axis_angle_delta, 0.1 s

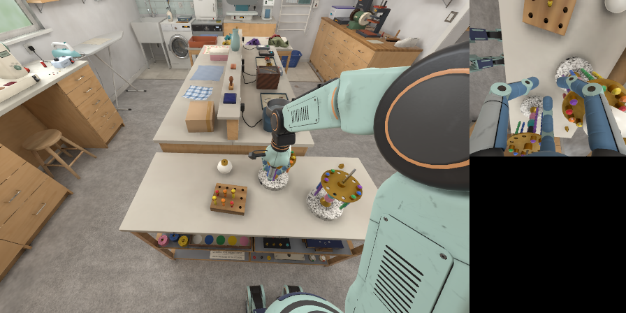R 433 60 213, 1 -1 -100, 92 -39 1, 35, tips 0 -25 147, 22 13 147, -22 13 147. Base. Camera 51 210 742, 66 0 -75, 0 -100 0

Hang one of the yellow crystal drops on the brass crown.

position: -0.5 5.2 -1.5; rotation: 0.20 0.00 -0.98 2.5; gripper: 3.5; thumb: 0.0 0.0 0.0; index: 0.1 0.0 0.0; middle: -0.1 0.1 0.0
